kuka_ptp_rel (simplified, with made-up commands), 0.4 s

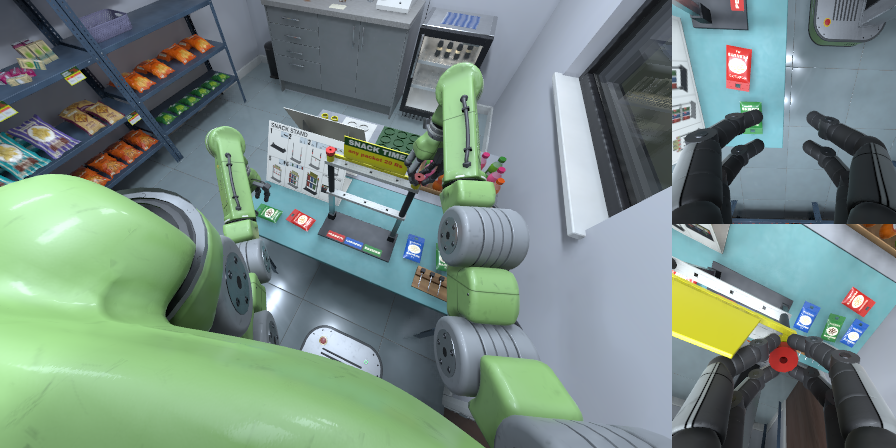R joints -19 39 61 10 55 -141 137, 616 -13 418, 0 0 -100, 45 -89 0, 6, tips 19 -11 147, 18 12 147, -18 11 147, -18 -13 147. L joints 39 -17 79 48 57 -144 18, 404 463 288, 0 0 -100, -100 0 0, 45, tips 18 31 146, 18 -30 146, -18 -30 146, -18 30 146. Torso joints 835. Base. Camera 96 29 916, 47 20 -86, 40 -92 0

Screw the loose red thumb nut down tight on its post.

R: PTP_REL {A1 -0.03, A2 -0.10, A3 0.15, A4 -0.01, A5 0.02, A6 -0.05, A7 0.06}
R: GRIP(21.9)
R: SET_thumb({thumb_x -0.3, thumb_y -8.5, thumb_z 0.0})
R: SET_index({index_x 0.0, index_y 7.5, index_z 0.0})
R: SET_middle({middle_x 0.0, middle_y 7.3, middle_z 0.1})
R: SET_ring({ring_x 0.0, ring_y -7.7, ring_z -0.1})
L: PTP_REL {A1 0.05, A2 -0.05, A3 0.03, A4 0.04, A5 0.03, A6 -0.01, A7 -0.03}
L: GRIP(45.1)
